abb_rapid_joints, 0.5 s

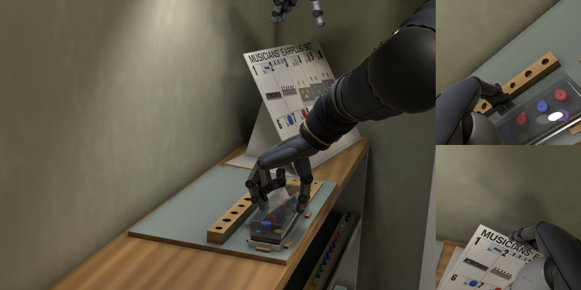R joints 96 12 -83 95 -120 93 -99, 550 46 344, 0 0 -100, 100 0 0, 96, tips 15 -12 123, 21 106 124, 4 106 125, -13 107 122, -28 104 102. L joints -24 71 -18 134 9 -67 84, 349 346 56, 0 0 -100, -93 -37 0, 49, tips 16 -13 124, 24 -76 126, 6 -76 125, -10 -43 56, -22 -42 51. Torso joints 775. Camera -274 1198 446, 65 -71 -27, -74 -68 3
T_ROB_R: MoveAbsJ [96.3,11.6,-82.6,94.9,-119.8,93.0,-99.5], vmax, fine, tool0;
T_ROB_R: g_MoveTo 96.0;
T_ROB_R: Set_thumb [14.9,-12.0,123.1];
T_ROB_R: Set_index [21.1,105.6,124.2];
T_ROB_R: Set_middle [3.9,106.2,125.3];
T_ROB_R: Set_ring [-12.6,106.7,121.6];
T_ROB_R: Set_little [-28.2,104.3,102.2];
T_ROB_L: MoveAbsJ [-23.6,71.1,-17.8,134.2,8.6,-66.8,83.6], vmax, fine, tool0;
T_ROB_L: g_MoveTo 48.8;
T_ROB_L: Set_thumb [15.7,-12.6,124.4];
T_ROB_L: Set_index [23.6,-76.4,125.5];
T_ROB_L: Set_middle [6.3,-76.4,125.3];
T_ROB_L: Set_ring [-9.9,-42.8,55.7];
T_ROB_L: Set_little [-21.9,-41.8,50.8];
Set_torso [774.6];

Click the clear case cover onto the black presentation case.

T_ROB_L: MoveAbsJ [-23.7,70.7,-18.1,133.8,7.9,-66.5,83.6], vmax, fine, tool0;
T_ROB_L: g_MoveTo 33.8;
T_ROB_L: Set_thumb [15.6,-31.6,121.4];
T_ROB_L: Set_index [23.6,-67.4,123.5];
T_ROB_L: Set_middle [6.0,-67.1,123.1];
T_ROB_L: Set_ring [-10.2,-42.2,56.2];
T_ROB_L: Set_little [-21.5,-41.8,50.9];
